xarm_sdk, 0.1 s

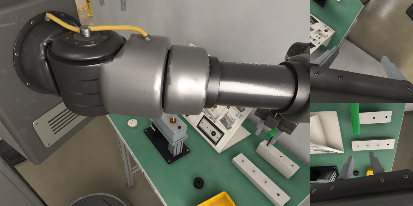R 468 -536 1006, 0 1 -100, -25 -97 -1, 40. L 582 188 1257, 0 0 -100, 0 100 0, 110. Base. Camera -92 -473 1554, 61 41 -68, 55 -83 0
right.set_servo_cartesian([468.2, -535.8, 1006.2, -179.7, 0.1, -14.2])
right.set_gripper_position(309)
left.set_servo_cartesian([581.9, 187.9, 1256.8, 180.0, 0.0, -180.0])
left.set_gripper_position(850)
base.move(0.0, 0.0, 0.0)

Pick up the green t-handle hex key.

right.set_servo_cartesian([510.8, -551.1, 1006.9, -179.7, 0.1, -19.7])
left.set_servo_cartesian([582.4, 188.1, 1256.5, 180.0, 0.0, -180.0])
